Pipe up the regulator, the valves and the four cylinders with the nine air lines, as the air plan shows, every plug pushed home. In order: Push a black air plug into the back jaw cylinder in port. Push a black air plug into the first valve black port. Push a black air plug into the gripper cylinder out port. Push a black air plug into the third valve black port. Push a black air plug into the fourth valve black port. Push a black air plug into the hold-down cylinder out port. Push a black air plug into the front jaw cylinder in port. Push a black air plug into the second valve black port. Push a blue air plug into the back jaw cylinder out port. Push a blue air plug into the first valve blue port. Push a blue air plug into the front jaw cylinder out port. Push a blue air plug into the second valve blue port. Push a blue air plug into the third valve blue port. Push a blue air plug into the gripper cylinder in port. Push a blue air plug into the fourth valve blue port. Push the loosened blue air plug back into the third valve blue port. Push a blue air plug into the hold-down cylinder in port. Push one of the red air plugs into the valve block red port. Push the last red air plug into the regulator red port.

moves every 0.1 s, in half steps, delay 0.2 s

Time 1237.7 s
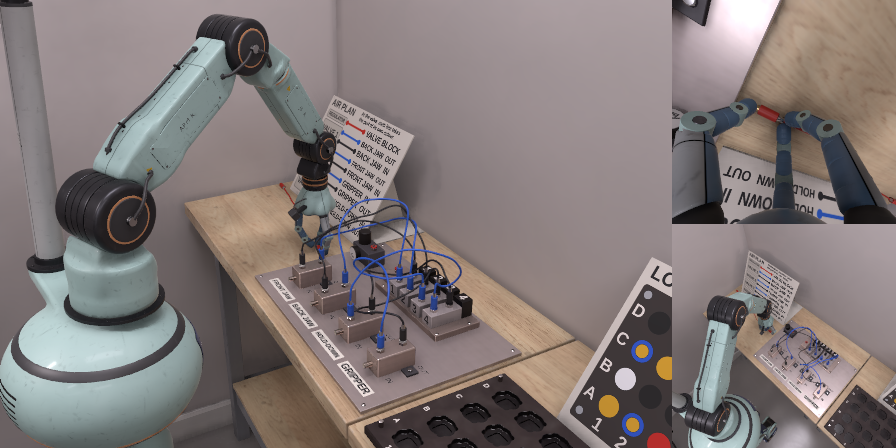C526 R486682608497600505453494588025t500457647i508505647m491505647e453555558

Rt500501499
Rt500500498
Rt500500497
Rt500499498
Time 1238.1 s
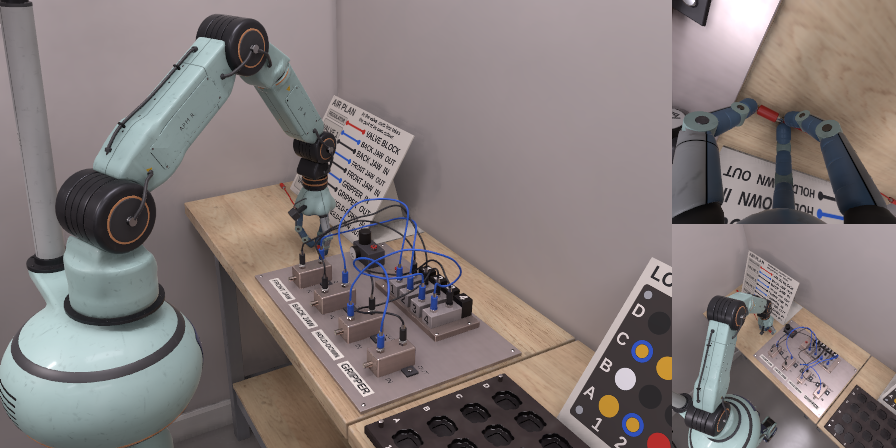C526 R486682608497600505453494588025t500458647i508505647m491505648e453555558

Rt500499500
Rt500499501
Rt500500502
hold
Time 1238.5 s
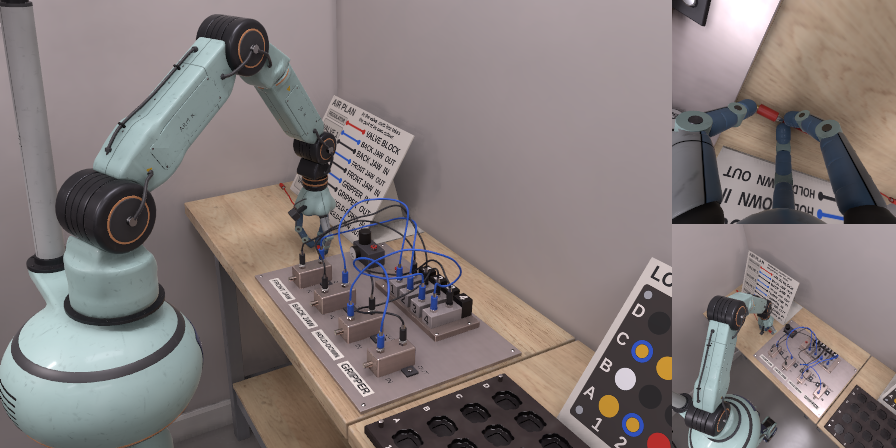C526 R486682608497600505453494588025t500457645i508504647m491504647e453555558

Rt500501502i505504499m496504499
hold
Rt500501501
Rt500501500
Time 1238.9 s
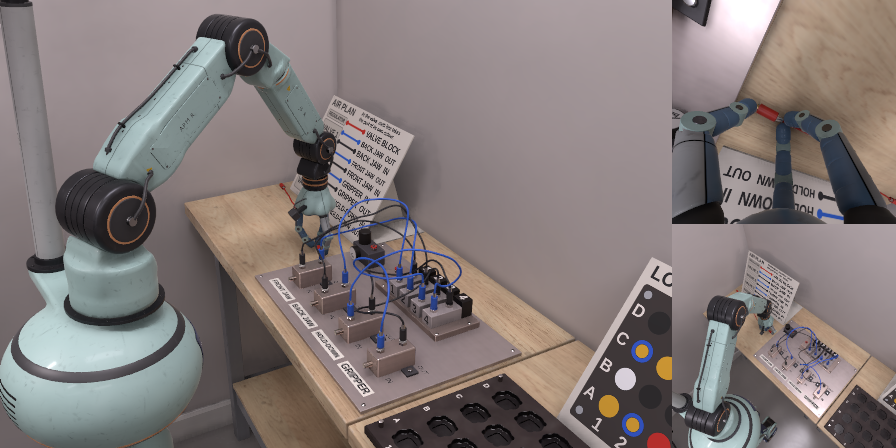C526 R486682607497600505453494588029t500457647i510506646m489506646e453555558

Rt500501499
Rt500500498m499500500
Rt500499497
Rt500498497
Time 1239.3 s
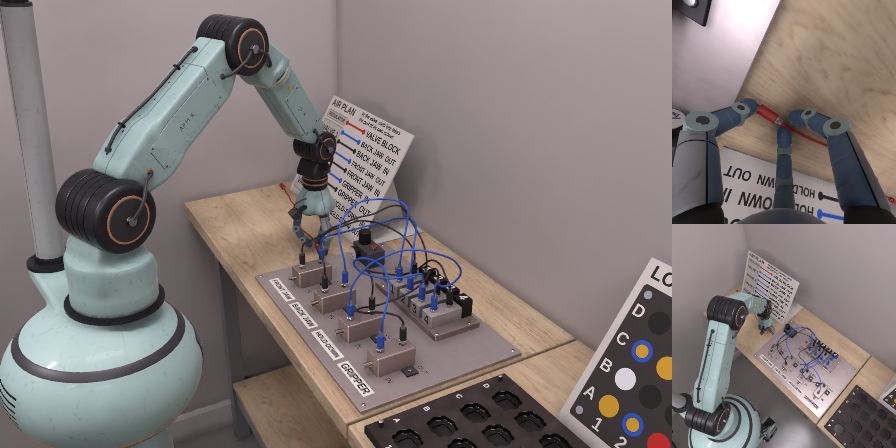C526 R486682608497600505453494588032t500458647i513508646m487508646e453555558

Rt500498499
Rt500499501
Rt500500502
hold
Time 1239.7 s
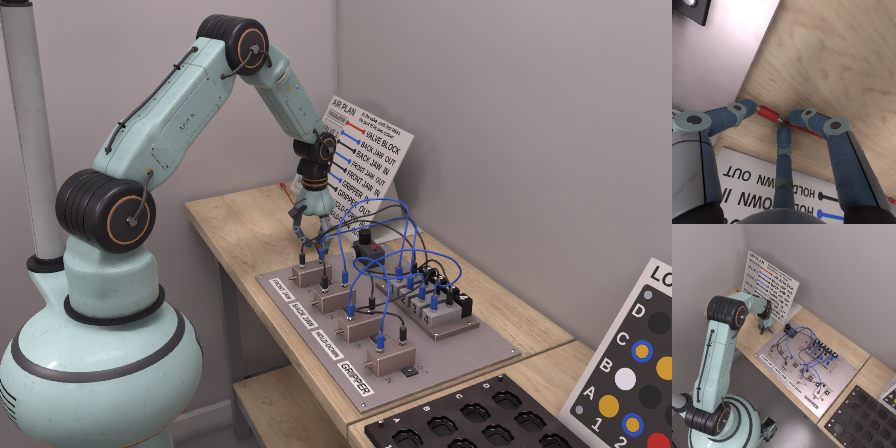C526 R486682608497600505453494588033t500456644i513508646m487508646e453555558

Rt500501502
Rt500502502
R500502500t500503502
R500504502t500503501
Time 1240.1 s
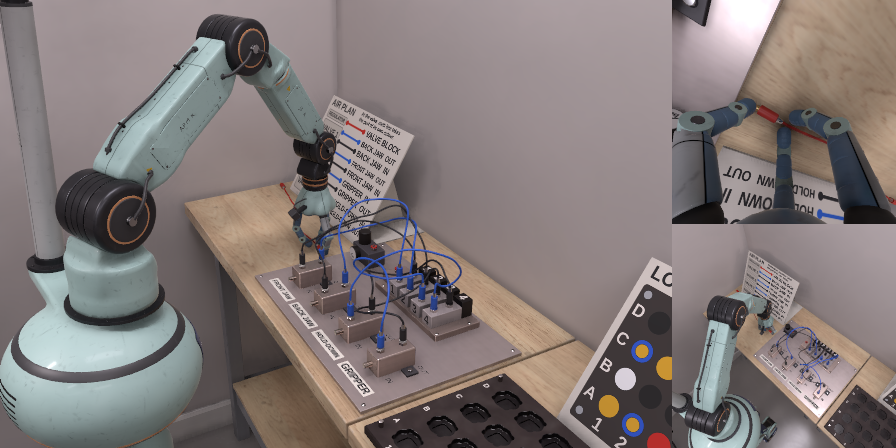C526 R486682607497600505453494588033t500456647i513508646m487508646e453555558

R500506502t500502499
R500506502t500501498
Rt500499497
Rt500498497
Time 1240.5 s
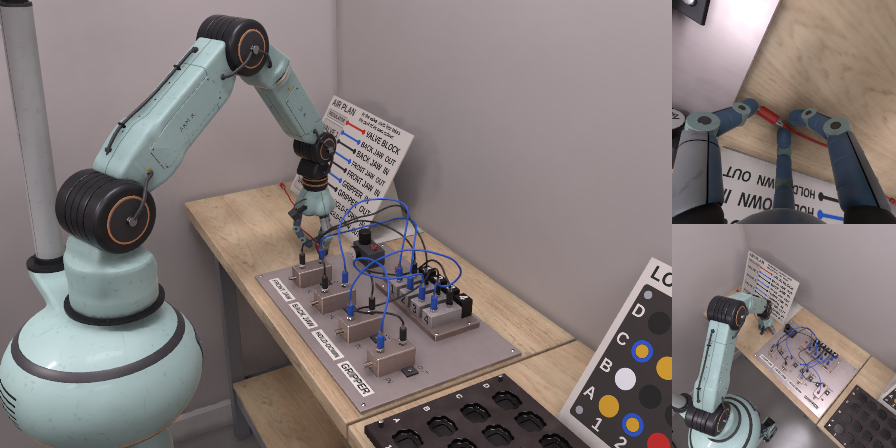C526 R486682608498600505453494588032t500458647i513508646m486508646e453555558

Rt500497498
R500502500t500498500
Rt500499502
Rt500501504
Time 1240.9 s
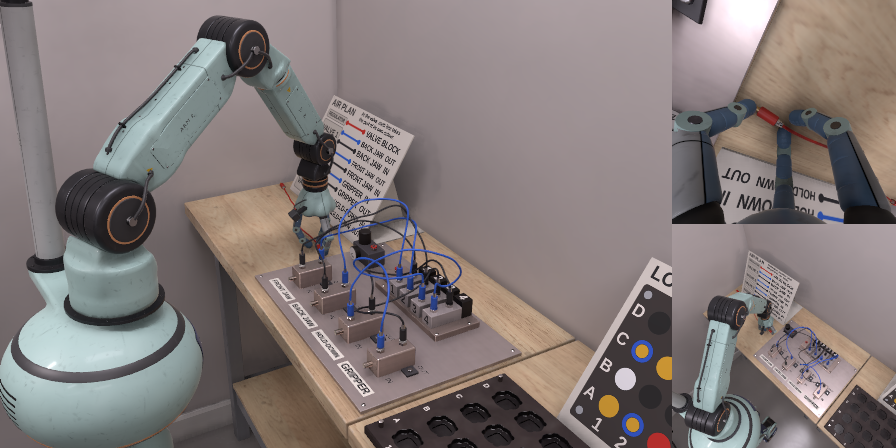C526 R486683608497600505453494588034t500456644i513508646m486508646e453555558

Rt500503504
Rt500504504
Ri496497500m505497500
Rt500502500i494496500m507496500
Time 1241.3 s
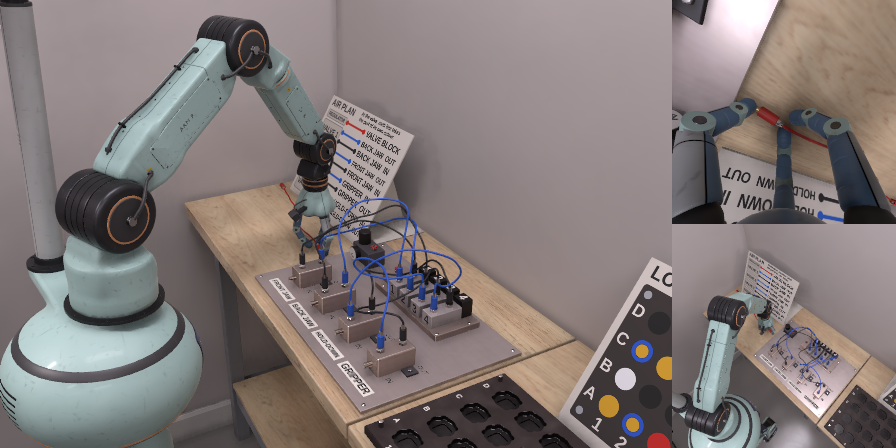C526 R486682608498600505453495588033t500457648i513508646m486508646e453555558

Rt500501498
Rt500497495
Rt500493495i498499500
Rt500493495
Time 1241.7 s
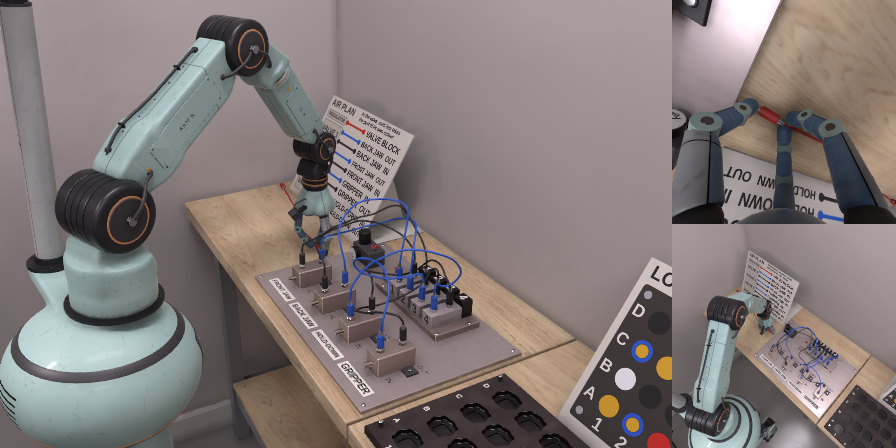C526 R486682608498600504453495588025t500458648i509505647m491506647e453555558

Rt500496497m502499499
Rt500501501
Rt500504503
Rt500504504
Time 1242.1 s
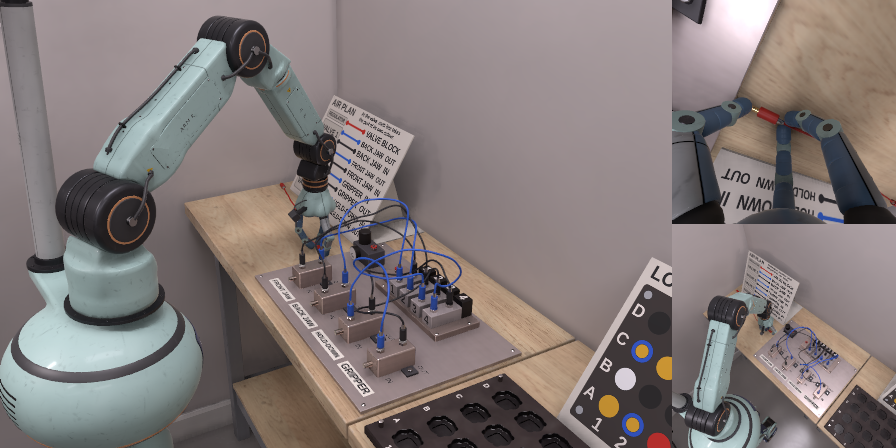C526 R486683608497600505453494588029t500452643i509504647m491505648e453555558

Rt500506503
Rt500509503
Rt500511502
Rt500512501
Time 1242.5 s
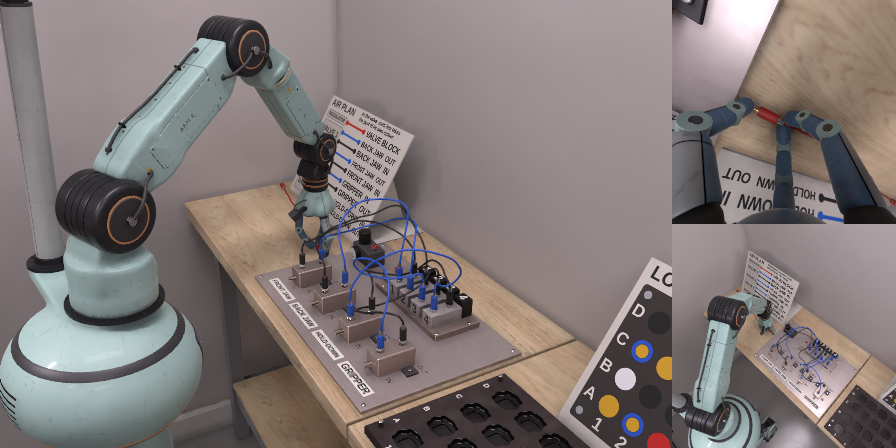C526 R486683608497600505453494588027t500455647i509504647m491505648e453555558

Rt500509499
Rt500505496m503498498
Rt500495495m505496497
Rt500490497i505502499m501499499
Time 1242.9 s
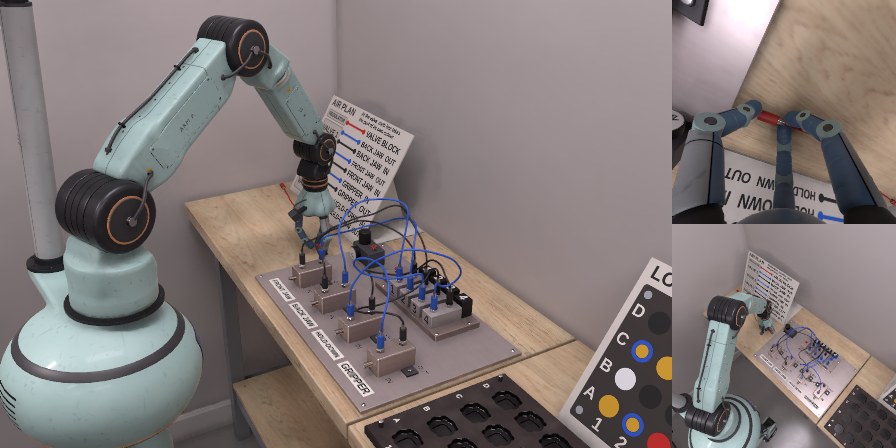C526 R486683608497600505453495588022t500463648i509505647m491506648e453555558

Rt500483499m500500499
Rt500489502m498502500
Rt500498502
Rt500506502m497502501
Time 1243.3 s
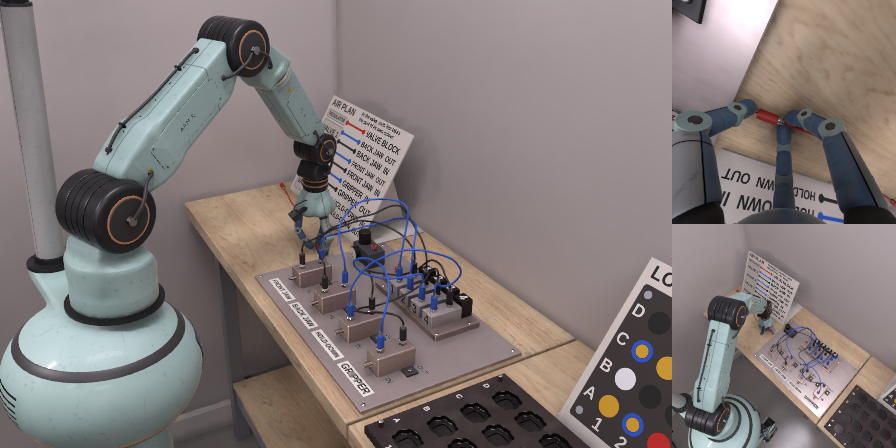C526 R486683608497600505453494588034t500449645i513507646m491505647e453555558

Rt500507501m497501500
Rm498501500
hold
hold
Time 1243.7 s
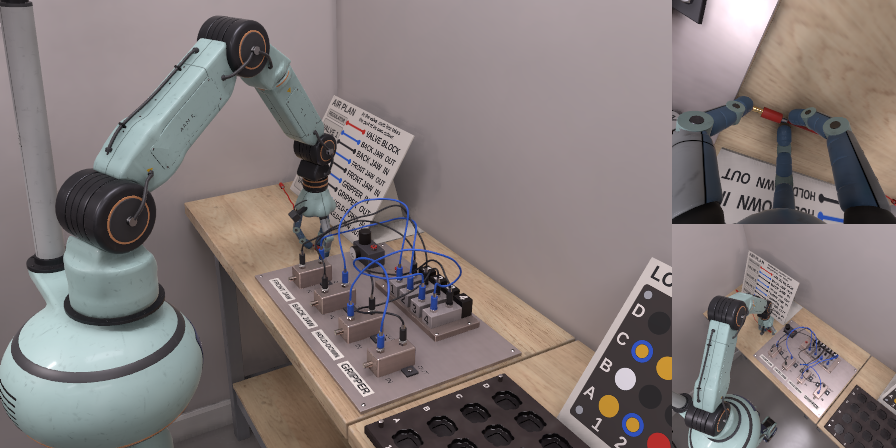C526 R486683608497600505453494588033t500454647i513507646m488507647e453555558

Rt500501500
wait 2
R500496500
R500492500498502498500
R500486500496506498500
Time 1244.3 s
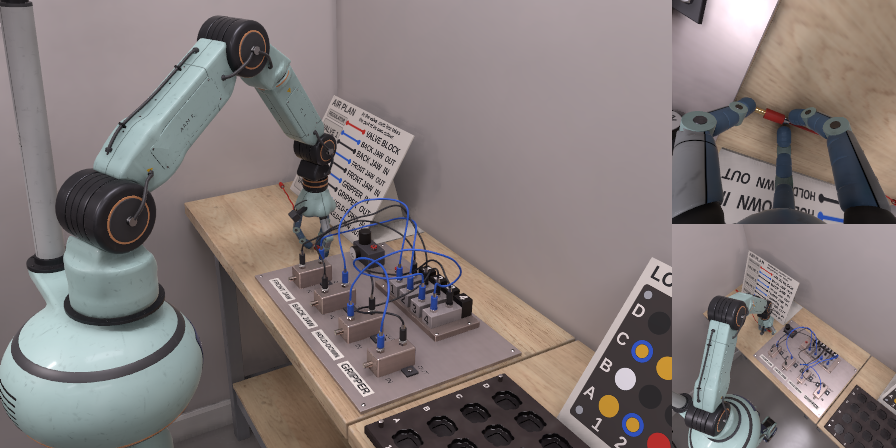C526 R486683608497600505453494588033t500456647i513507646m487507647e453555558

R500482500496506498500
R500484500498504498500
R500490500498504500500t500501499
hold
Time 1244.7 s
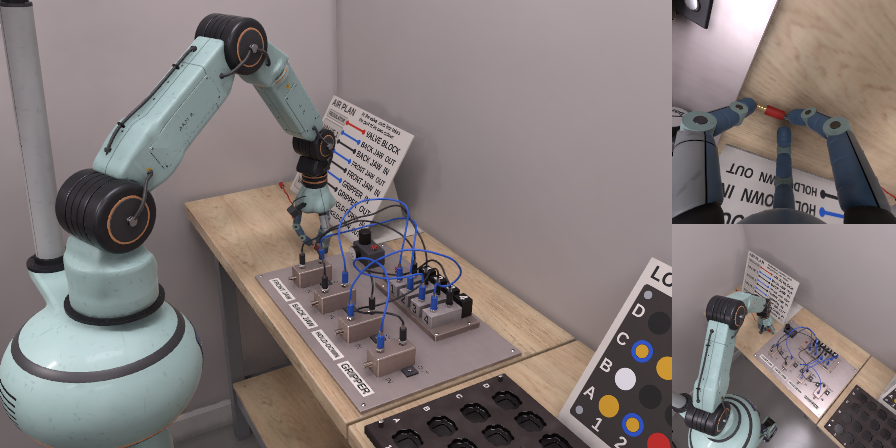C526 R486679608499600503456497590033t500456647i513507646m487507647e451553558

R500498500
hold
hold
Rm499500499
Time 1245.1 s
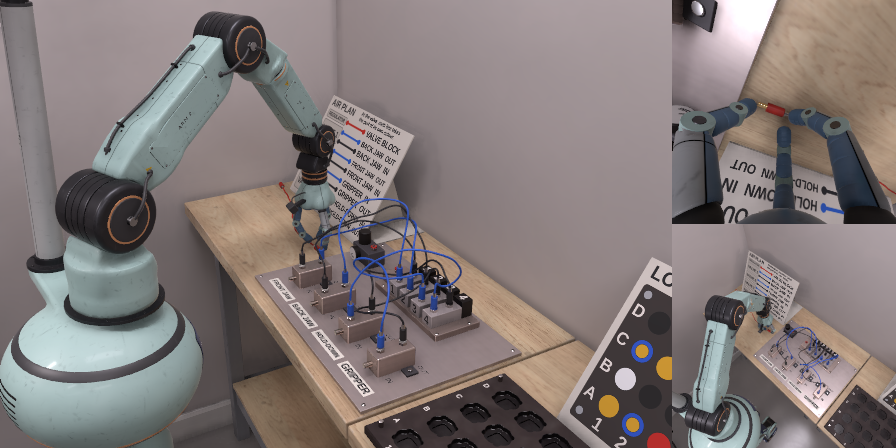C526 R486679608498600502457497590032t500457646i513507646m487507647e451553558

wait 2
R498502502500496500500
R497504506500492500500
R495506509500490498500
R495508507500488498500
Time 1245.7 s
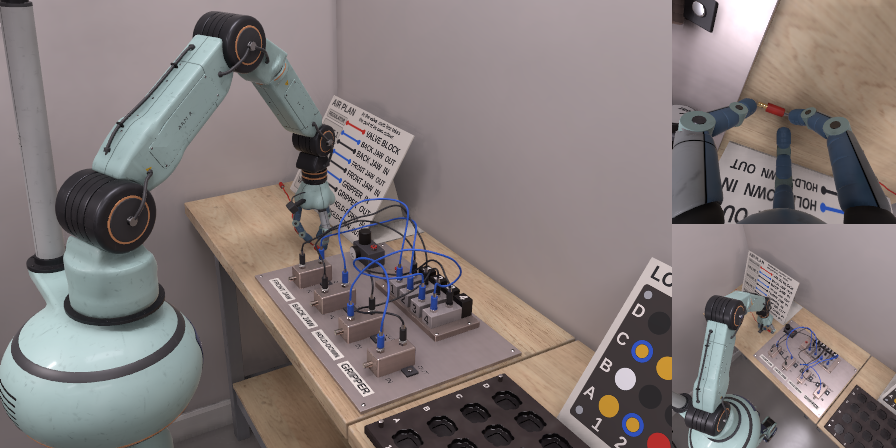C526 R486679608498600502456497590033t500457646i513507646m487507646e451554558

R495506507500490500500
R496504504500492500500
R498502502
hold
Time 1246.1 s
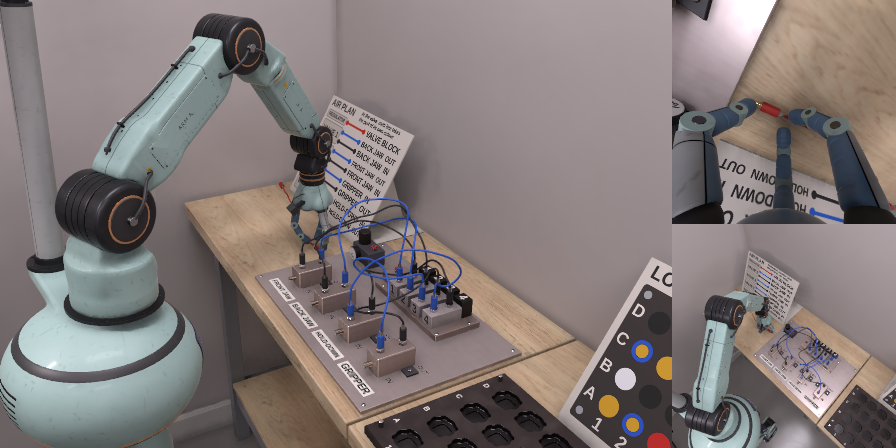C526 R485680609499600502448498586033t500457646i513507646m487507646e451555559

hold
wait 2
R500504500
R500506500
R500506502
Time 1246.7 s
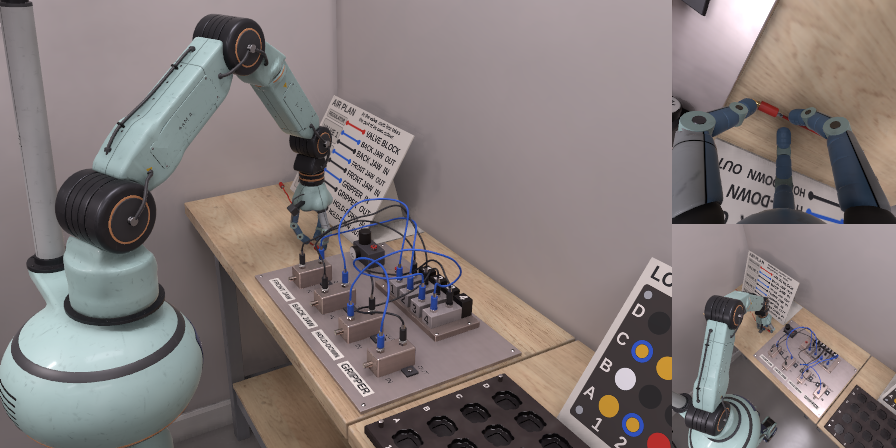C526 R485681610499600502448498585033t500457646i513507646m487507646e451555560

R500506500
R500506500
R500506500
hold
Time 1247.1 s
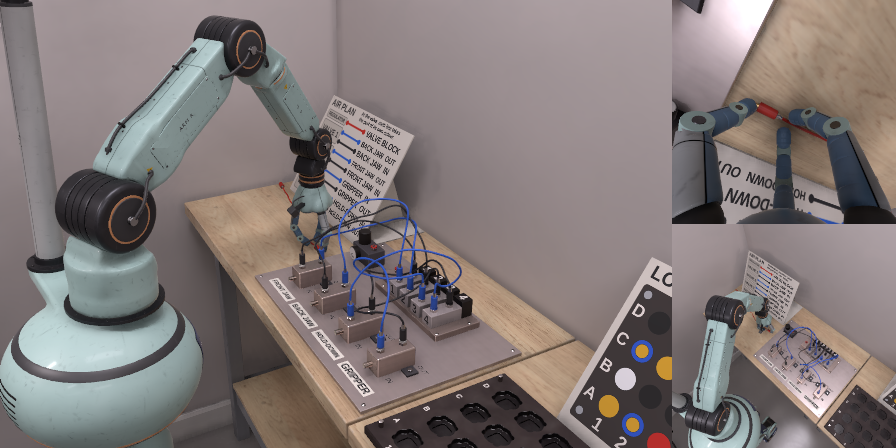C526 R485682610499600502448498585033t500457646i513507646m487507646e451556560

Rt500501501
Rt500502501
Rt500503501
hold
Rt500502499
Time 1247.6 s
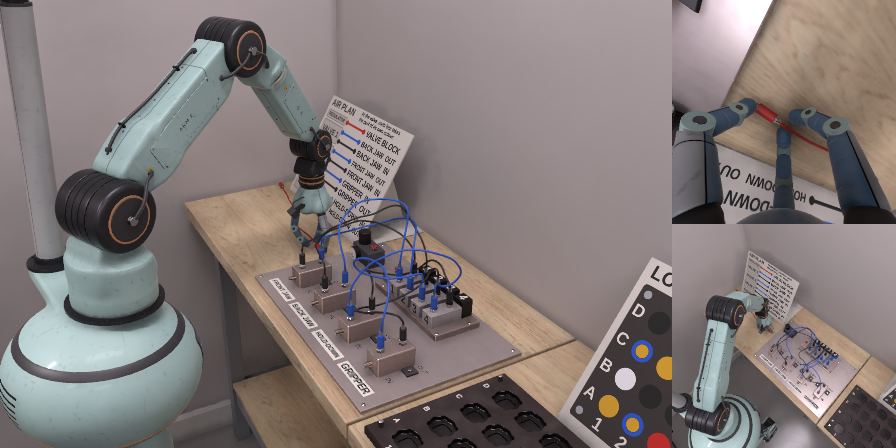C526 R485682610499600502448498585033t500457647i513507646m487507646e451556560

hold
R500504500t500499498
R500504500t500497498
Rt500496499
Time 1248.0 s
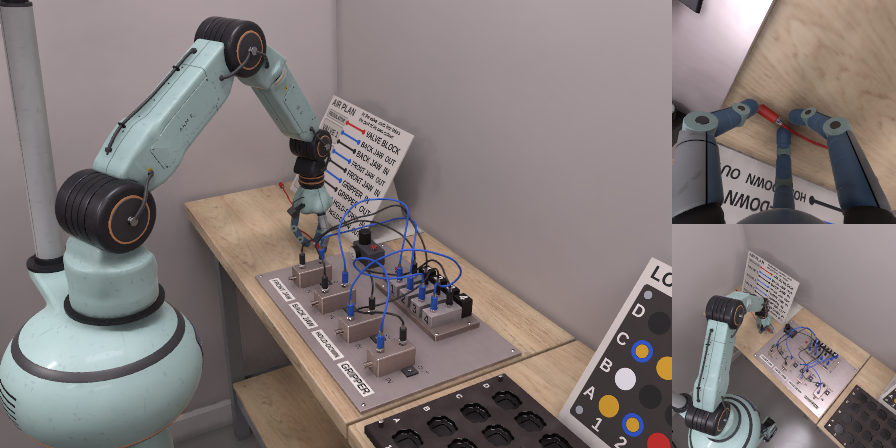C526 R485682610499600502448498585032t500459646i513507646m487507646e451556560

Rt500496500
Rt500497502
Rt500500503
Rt500497502i493497500m507497500
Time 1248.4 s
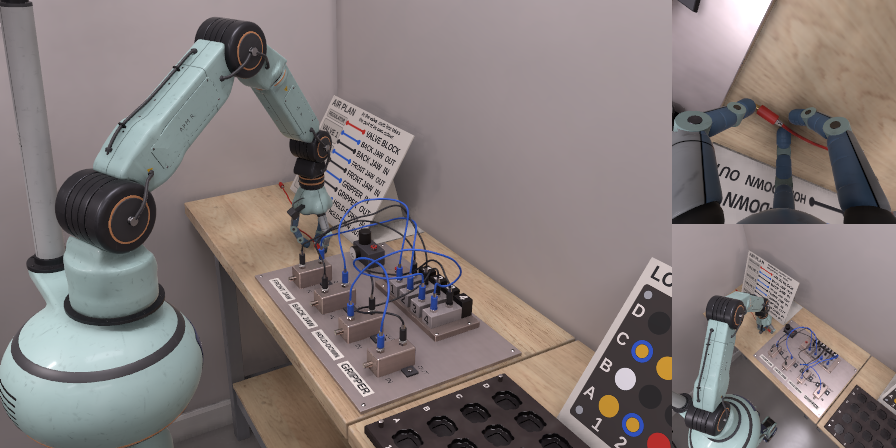C526 R485683610499600502448498585034t500455645i513507646m487507646e451556560

Rt500505501
Rt500507500i494497500m506497500
Rt500509499m503498500
Rt500509498
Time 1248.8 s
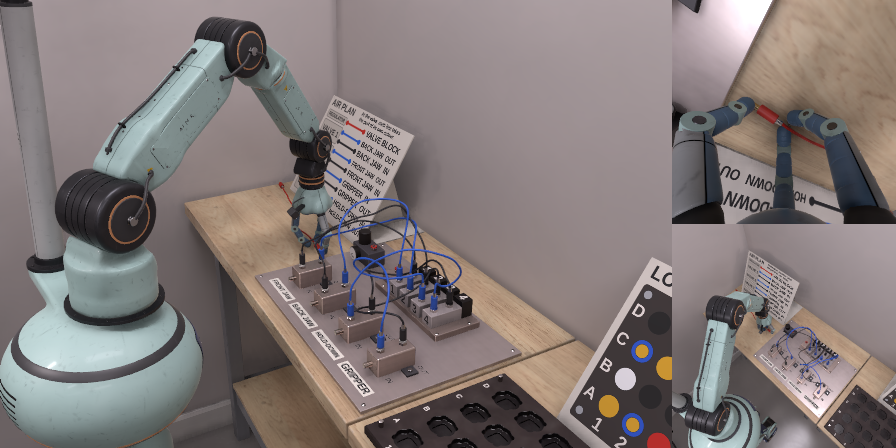C526 R485683610499600502448498585027t500455647i509505647m491506647e451556560

Rt500507497
Rt500504497
Rt500500498i498498499
Rt500496499i497496498
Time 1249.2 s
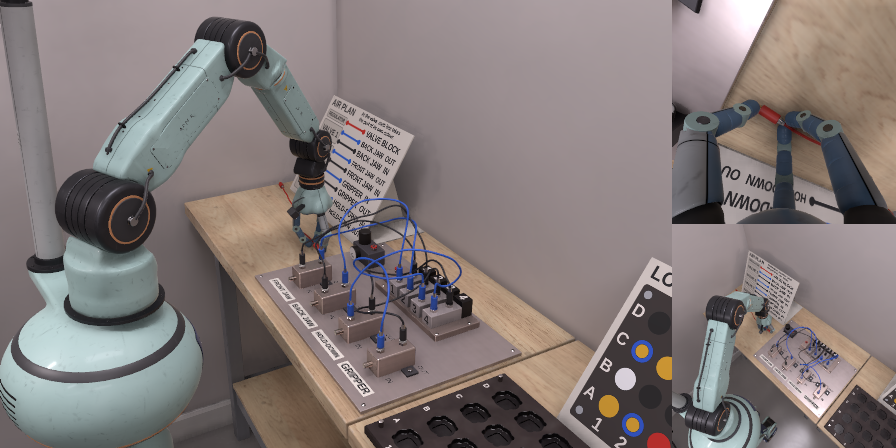C526 R485683610499600502448498585023t500461646i508506647m492505647e451556560

Rt500494501i496495497
Rt500492503i495495497
Rt500496503i494496497
Rt500500503
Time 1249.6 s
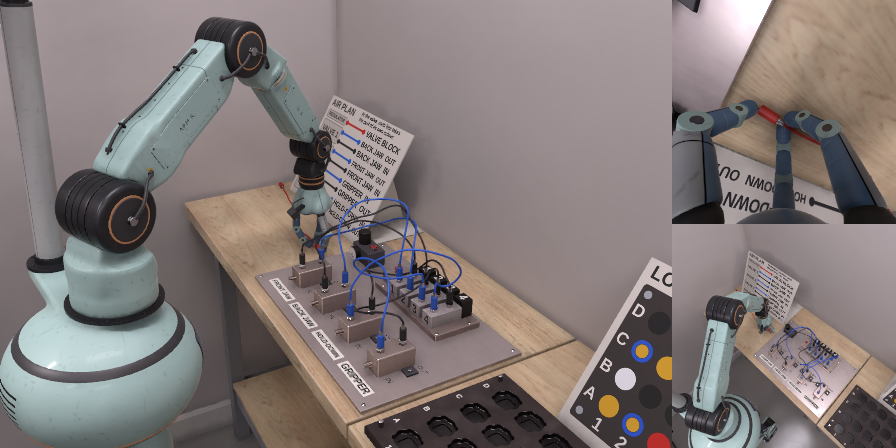C526 R485683610499600502448498585025t500455646i507503646m492504647e451556560

Rt500504501i495500498
Rt500507500i496502499
R500500500t500508498i497504499
R500496500t500508497i498504500
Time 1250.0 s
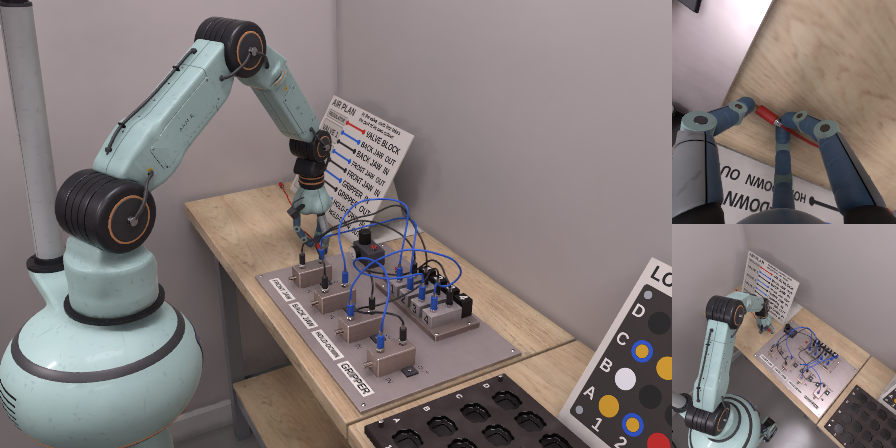C526 R485682610499600502448498585024t500455648i506502646m491504647e451556560

R500490500t500507496i500504500
R500484500
R500480498t500493501i501498500
R500480498t500492502
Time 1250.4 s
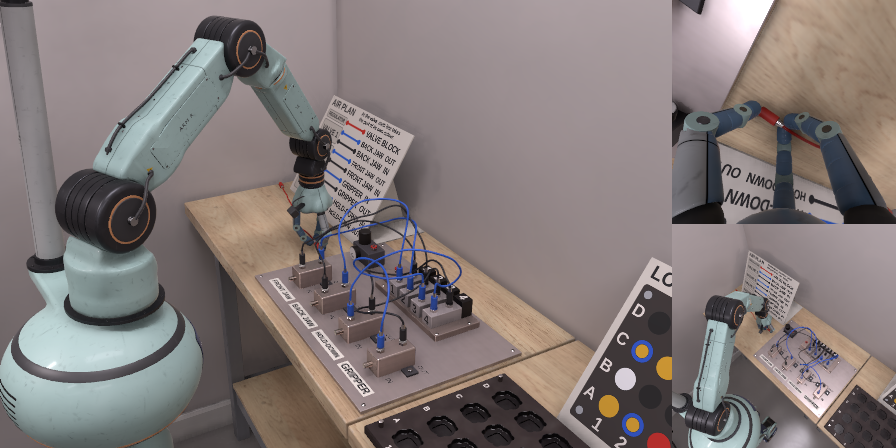C526 R485680610499600502448498585020t500464644i506507646m491505648e451555560

R502482496
R502484496t500498501i500499500
R502482498
R502480498
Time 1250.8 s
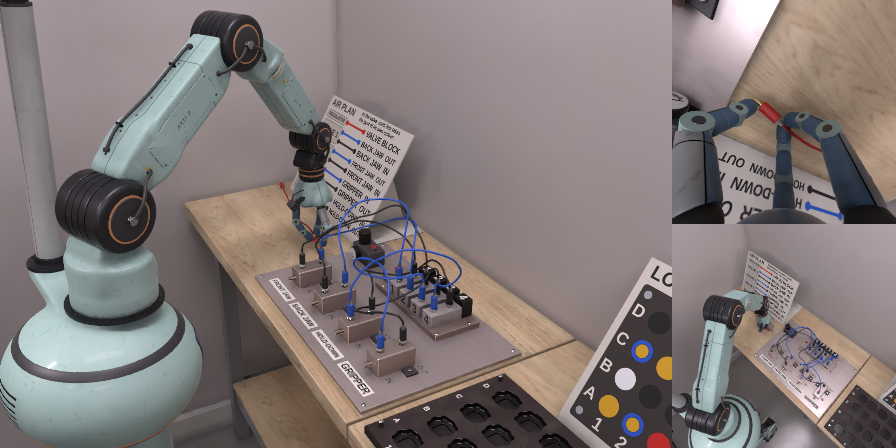C526 R485677609499600502448498585024t500457646i507504647m492504647e450552558

R502482498
R500484498
R500486498
R500490500
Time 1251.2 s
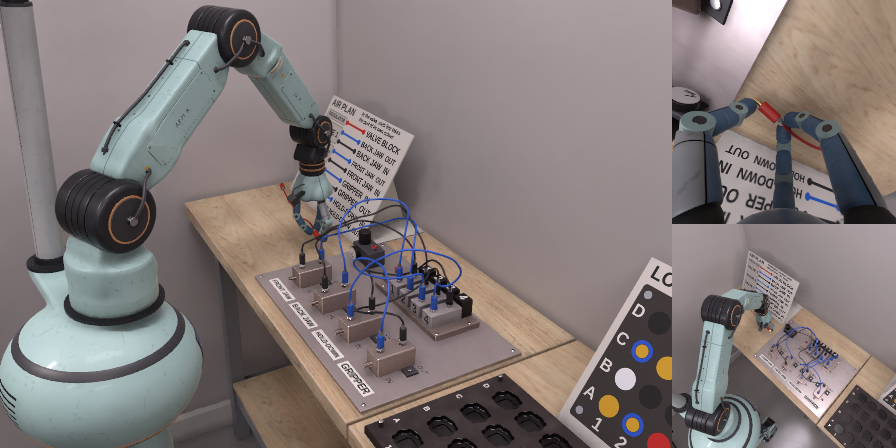C526 R485673608499600502448498585024t500457647i507504647m492504647e449550556

hold
R500498500
hold
hold
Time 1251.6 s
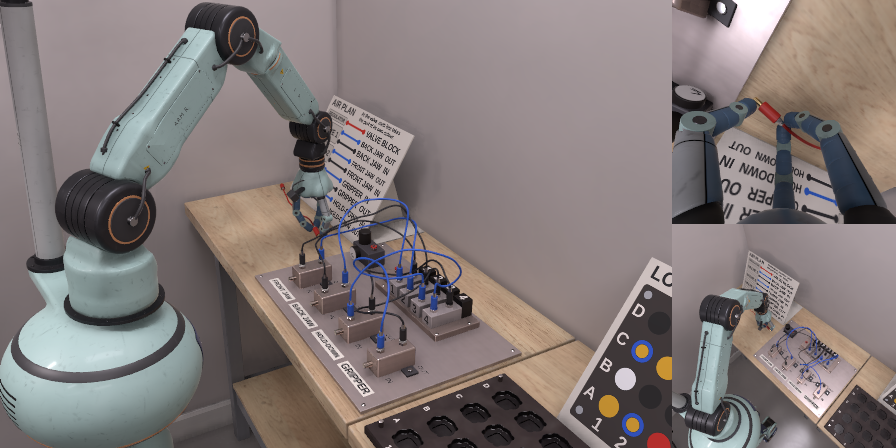C526 R485671608499600502448498585024t500457647i507504647m492504647e449549556

hold
Rt500516500
hold
Rt500514500
Rt500507500i499499500
Rt500503500i498498499
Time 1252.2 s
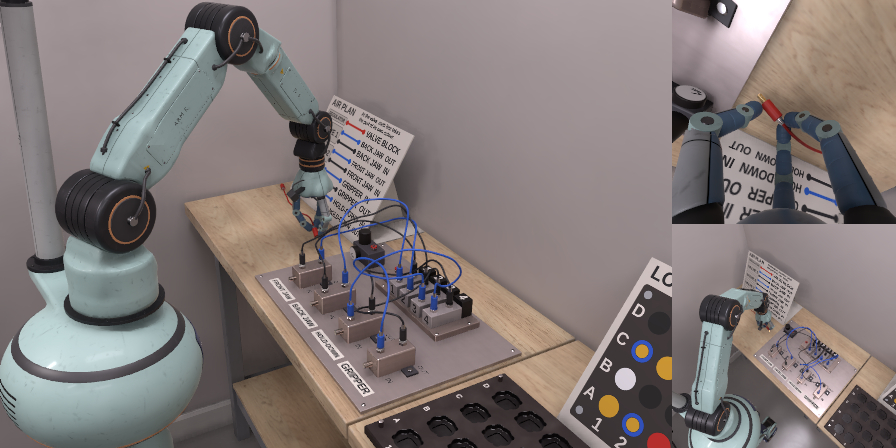C526 R485671608499600502448498585015t500470647i508505647m492504647e449549556

Rt500501500i498497499
Ri497497498
Rt500500499i497496497
Ri496497497
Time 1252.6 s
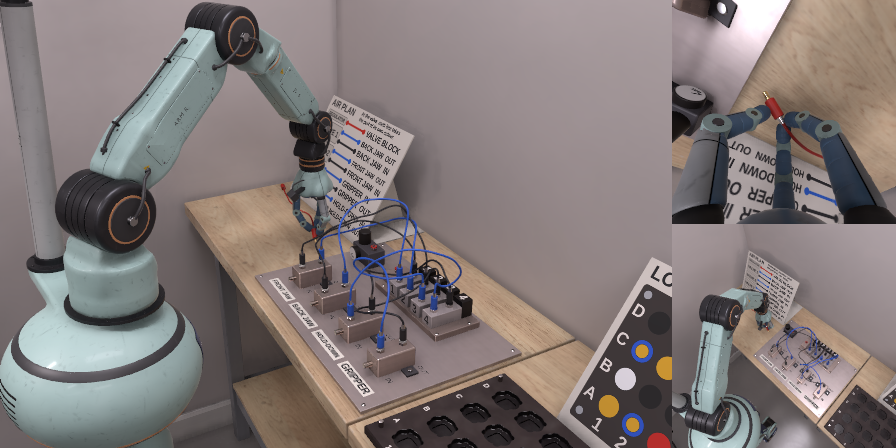C526 R485671608499600502448498585013t500474647i507504647m492504647e449549556

Rt500501498
Rt500502499i498499499
Rt500503499i499501500
Ri500502501
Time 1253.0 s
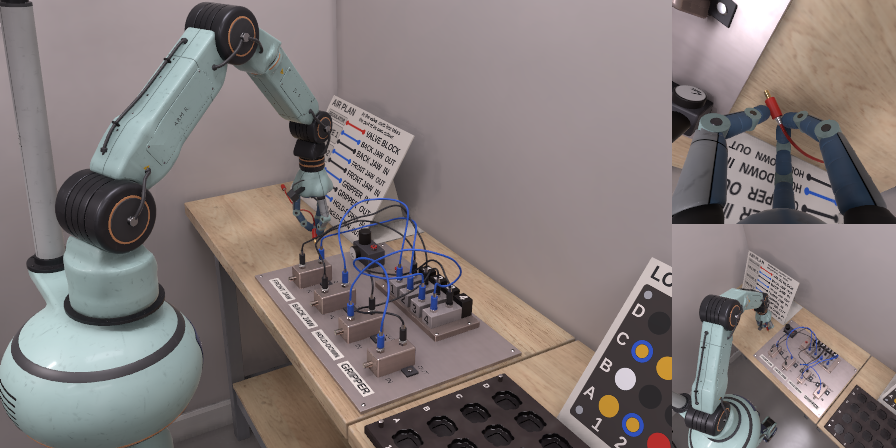C526 R485671608499600502448498585011t500474646i506502646m492504647e449549556

Rt500503500i500504501
Rt500501501i501504502
Rt500498501i500501500
Rt500497501i500499500
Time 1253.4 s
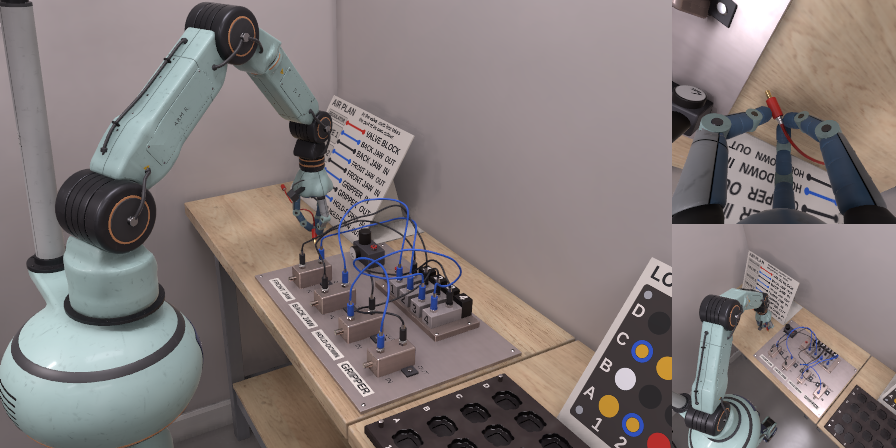C526 R485671608499600502448498585011t500476645i507505647m492504647e449549556

Ri500498499
hold
hold
hold
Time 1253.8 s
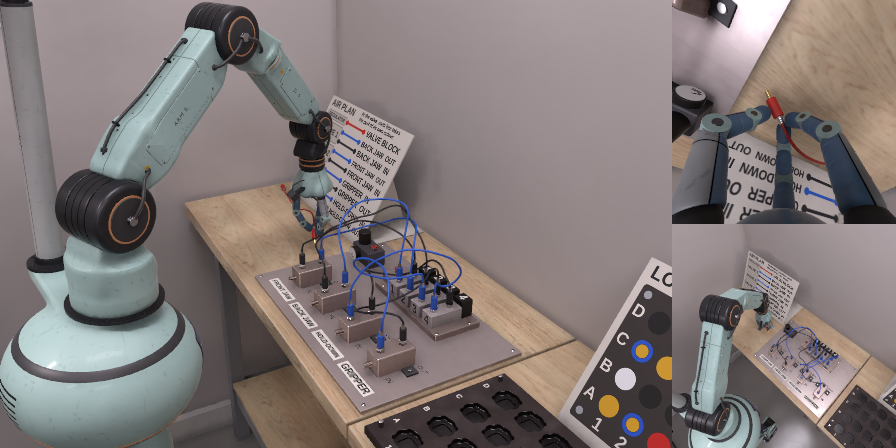C526 R485671608499600502448498585013t500474646i507505647m492504647e449549556

hold
hold
hold
R500500502496502498500
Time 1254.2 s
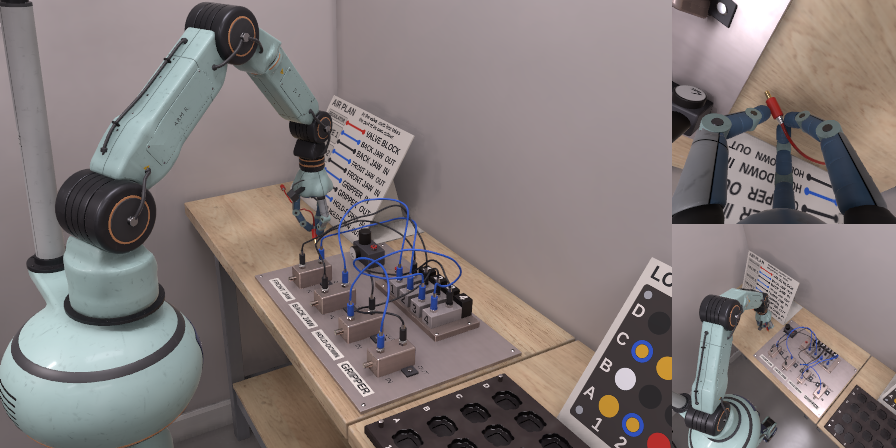C526 R485671608499600502448498585013t500474646i507505647m492504647e449549556

R500500502491502495500
R498498502487502493500
R496498502483504492500
R496498504483504492500
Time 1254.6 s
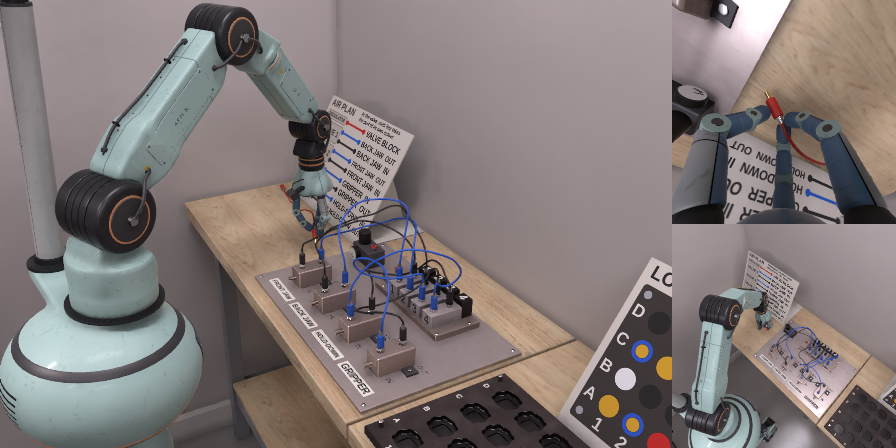C526 R485671608502600496449504586013t500474646i507505647m492504647e448550557

R498500502483504492500
R498498502483504490500
R496498502483504490500
R496500500483504492500
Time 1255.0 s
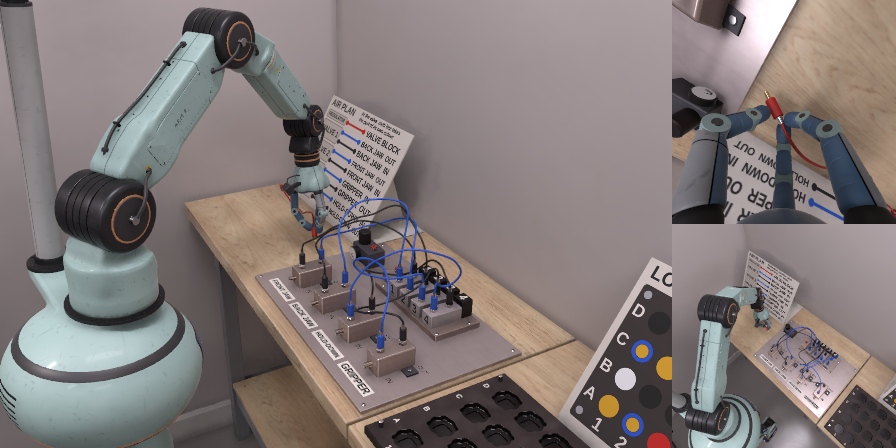C526 R485670609508598484453518586013t500474646i507505647m492504647e446553562

R498500500483504492500
R498500502483504492500
R496500502483504492500
R496500502483504490500
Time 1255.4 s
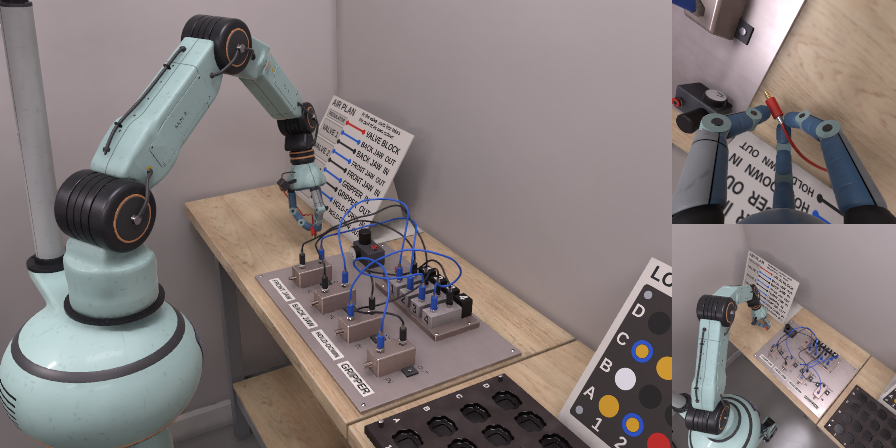C526 R485670608513595472456530585013t500474646i507505647m492504647e444557566

R498500502483504490500
R498500502483504492500
R498500500483504492500
R496500500483504490500
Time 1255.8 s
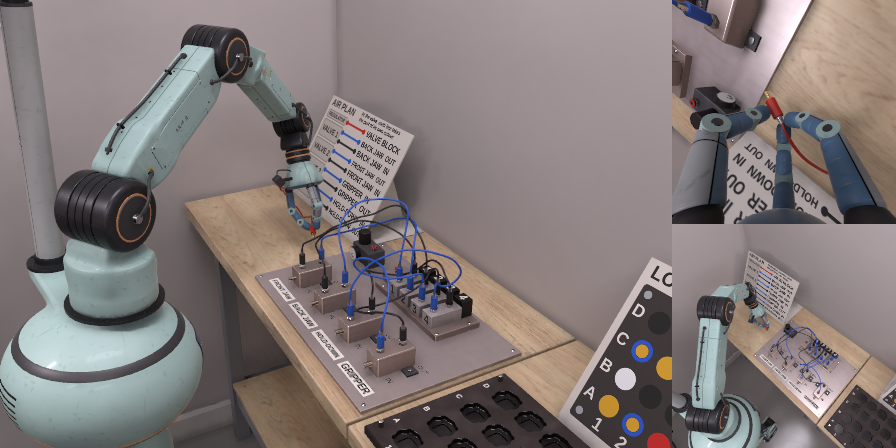C526 R484670609518590460461544581013t500474646i507505647m492504647e442563571

R496500502483504492500
R498502502485502494500
R498502502489502495500
hold
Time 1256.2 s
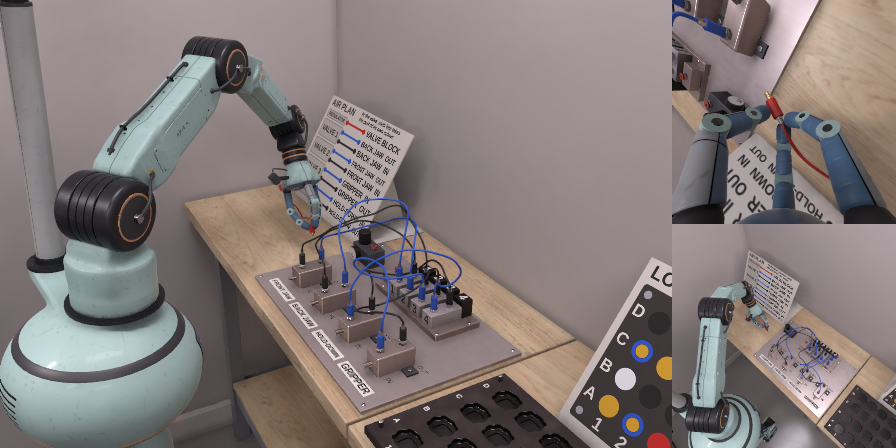C526 R484670609522583449467555576013t500474646i507505647m492504647e441569575

hold
hold
hold
Rt500509500
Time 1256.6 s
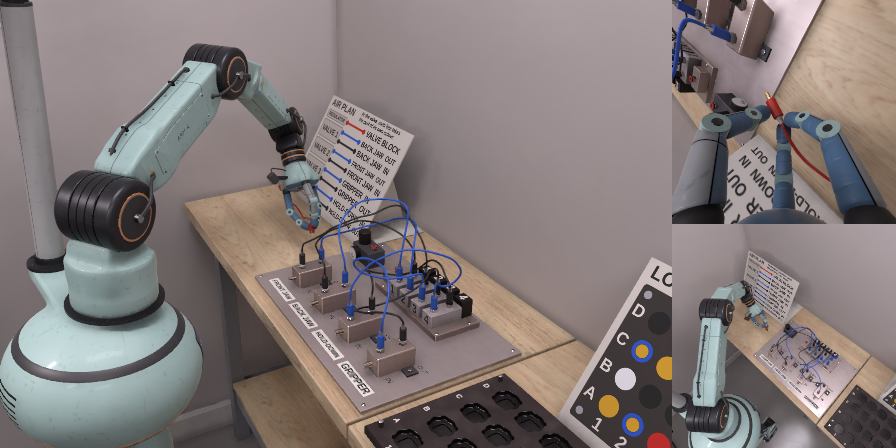C526 R483670609523581446468558575013t500474646i507505647m492504647e441571576

hold
hold
Ri499499500
Rt500503500i498498500
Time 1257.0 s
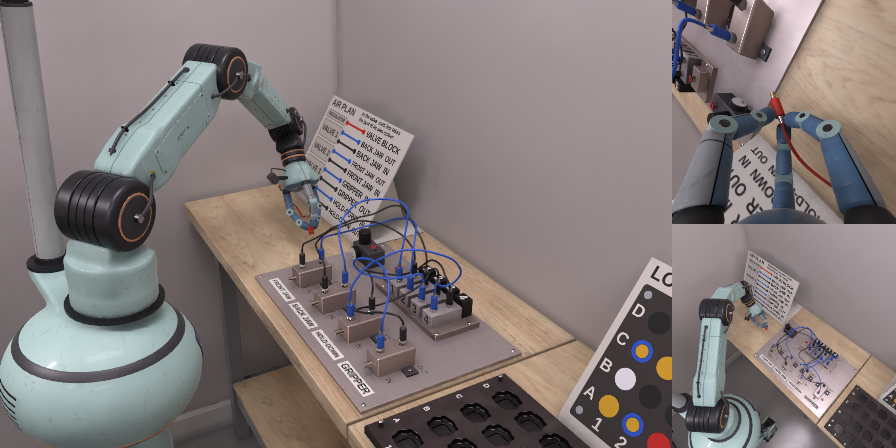C526 R483670609523581446468558575008t500481647i508505647m492504647e441571576

Rt500504499i498497499
Rt500504499i497496498
hold
Ri497496497
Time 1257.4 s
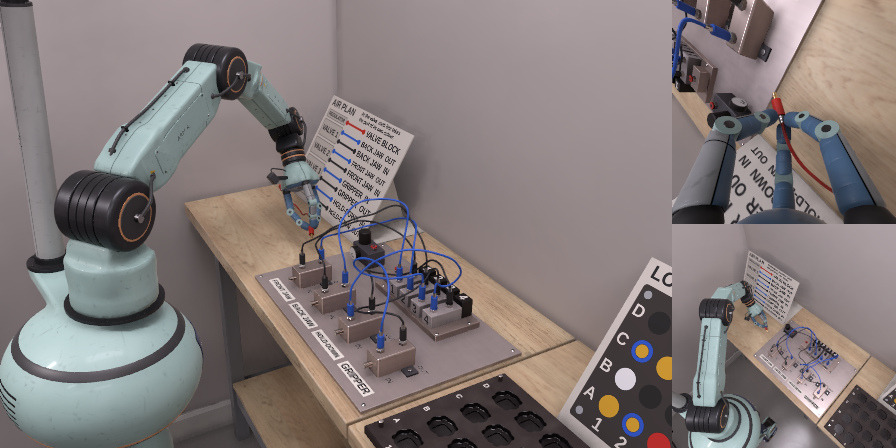C526 R483670609523581446468558575005t500485646i507504647m492504647e441571576

Rt500499500i497498498
Rt500497500i497499498
Rt500495500i498501498
Rt500501501i499502500
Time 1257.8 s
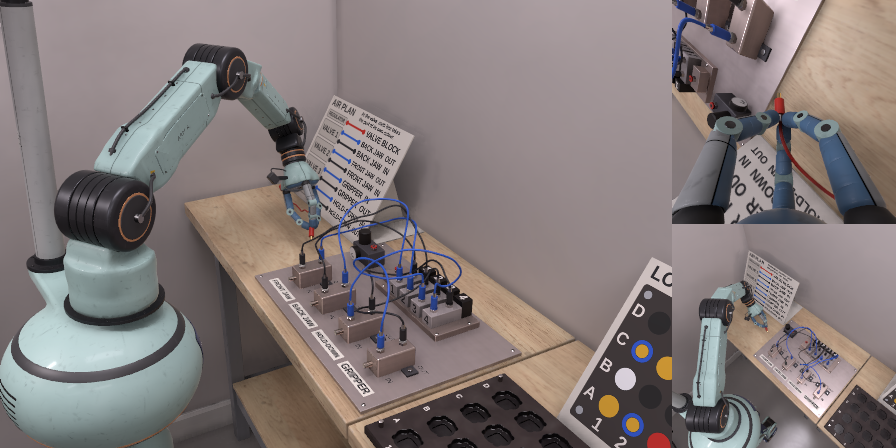C526 R483670609523581446468558575004t500484646i506502646m492504647e441571576

Rt500508501i501502501
Rt500510500
hold
Rt500508498
